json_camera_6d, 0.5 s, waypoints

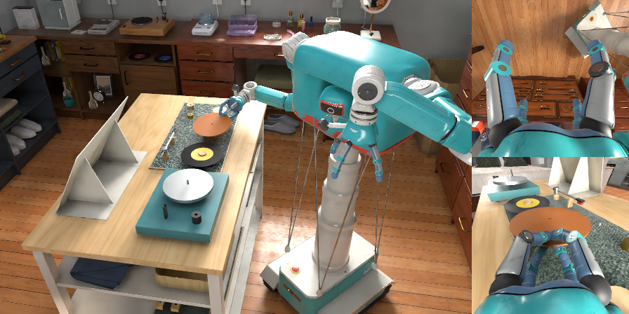R -60 -188 1915, -61 60 -52, -46 27 85, 1, tips 0 -7 121, 8 0 122, 0 8 121, -8 0 121. L 296 15 1050, 3 81 58, -60 -45 66, 126, tips 0 73 123, 73 0 123, 0 -73 123, -73 0 123. Base. Camera 1026, -3 -81 -58
{"right": {"position": [-0.060, -0.188, 1.915], "rotation": [-0.645, -0.757, -0.110, -0.457, 0.266, 0.849], "gripper": 0.001, "thumb": [0.000, -0.007, 0.121], "index": [0.008, 0.000, 0.122], "middle": [0.000, 0.008, 0.121], "ring": [-0.008, 0.000, 0.121]}, "left": {"position": [0.296, 0.015, 1.050], "rotation": [-0.802, 0.366, -0.472, -0.597, -0.453, 0.662], "gripper": 0.126, "thumb": [0.000, 0.073, 0.123], "index": [0.073, 0.000, 0.123], "middle": [0.000, -0.073, 0.123], "ring": [-0.073, 0.000, 0.123]}, "base": [0.000, 0.000, 0.000]}

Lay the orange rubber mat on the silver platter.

{"right": {"position": [-0.066, -0.233, 1.866], "rotation": [-0.604, -0.793, -0.078, -0.554, 0.347, 0.756], "gripper": 0.000, "thumb": [0.000, 0.012, 0.108], "index": [-0.020, 0.000, 0.098], "middle": [0.001, -0.019, 0.100], "ring": [0.018, 0.000, 0.101]}, "left": {"position": [0.295, 0.016, 1.050], "rotation": [-0.802, 0.366, -0.472, -0.597, -0.453, 0.662], "gripper": 0.126, "thumb": [0.000, 0.073, 0.123], "index": [0.073, 0.000, 0.123], "middle": [0.000, -0.073, 0.123], "ring": [-0.073, 0.000, 0.123]}, "base": [0.000, 0.000, 0.000]}
